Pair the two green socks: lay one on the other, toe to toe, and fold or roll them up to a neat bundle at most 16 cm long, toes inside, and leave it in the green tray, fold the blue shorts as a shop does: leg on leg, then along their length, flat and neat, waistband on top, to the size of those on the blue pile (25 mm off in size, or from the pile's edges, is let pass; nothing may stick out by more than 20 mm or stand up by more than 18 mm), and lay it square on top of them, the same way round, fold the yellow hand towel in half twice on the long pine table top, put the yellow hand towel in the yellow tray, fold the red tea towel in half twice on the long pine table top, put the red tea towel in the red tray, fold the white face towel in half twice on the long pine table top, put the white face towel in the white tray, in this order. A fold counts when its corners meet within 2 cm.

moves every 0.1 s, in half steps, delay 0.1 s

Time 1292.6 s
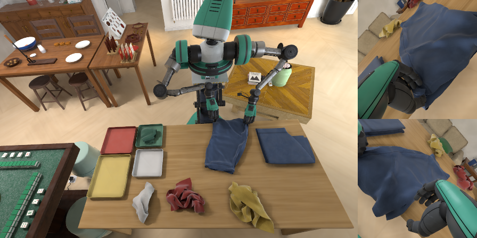C552 R542751457499600500524500403044t515517624i521576625m504576626r488577621l472579609e451702473 L603771453498600493536507593024t514474624i521435625m504435625r488434621l472432609e670679522

Lt498519501
Lt499516499
Lt499518498
Lt499520496
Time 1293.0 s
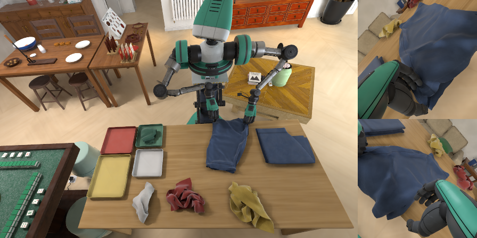C552 R542751457499600500524500403044t515517624i521576625m504576626r488577621l472579609e451702473 L603771453498600493536507593040t510491626i521436625m504437625r488434621l472432609e670679522

Lt500518497
hold
hold
hold
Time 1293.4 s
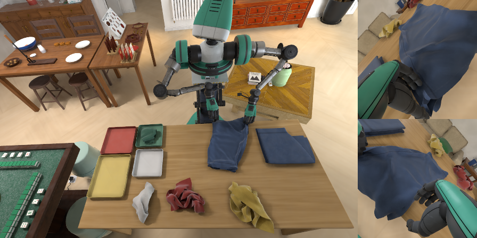C552 R542751457499600500524500403044t515517624i521576625m504576626r488577621l472579609e451702473 L603771453498600493536507593051t509503625i521436625m504437625r488434621l472432609e670679522

hold
hold
hold
hold
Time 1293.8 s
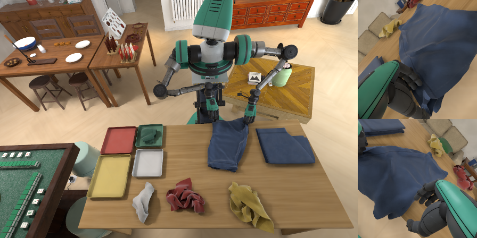C552 R542751457499600500524500403044t515517624i521576625m504576626r488577621l472579609e451702473 L603771453498600493536507593052t509503625i521436625m504437625r488434621l472432609e670679522

hold
hold
hold
hold
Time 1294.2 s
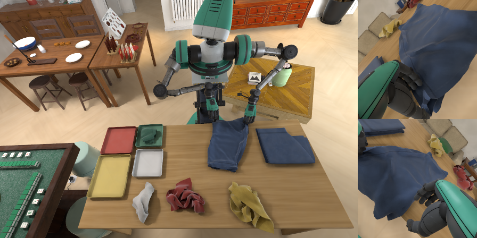C552 R542751457499600500524500403044t515517624i521576625m504576626r488577621l472579609e451702473 L603771453498600493536507593052t509503625i521436625m504437625r488434621l472432609e670679522

hold
hold
hold
hold
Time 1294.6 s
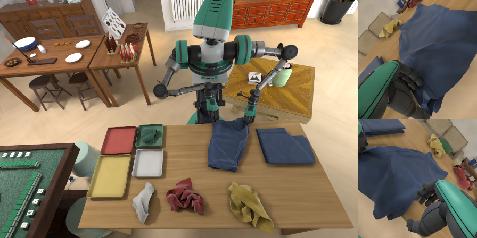C552 R542751457499600500524500403044t515517624i521576625m504576626r488577621l472579609e451702473 L603771453498600493536507593052t509503625i521436625m504437625r488434621l472432609e670679522

hold
L501504502
L500506500
L502506499
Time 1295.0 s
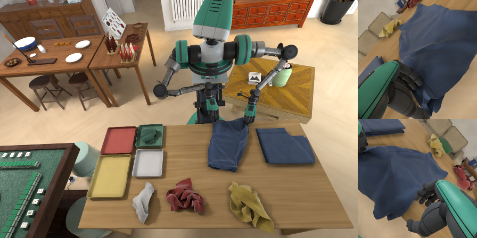C552 R542751457499600500524500403044t515517624i521576625m504576626r488577621l472579609e451702473 L603771453498600493536507593052t509503625i521436625m504437625r488434621l472432609e670679522

L502508499
L502510499
L502510499
hold
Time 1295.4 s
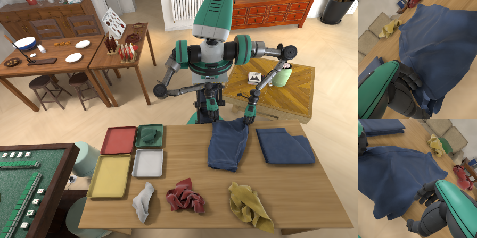C552 R542751457499600500524500403044t515517624i521576625m504576626r488577621l472579609e451702473 L602772452497600493536508593052t509504624i521438625m504438624r488434621l472432609e670680522

L503510501
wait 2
Lt500514496
Lt499522491
Lt499523491
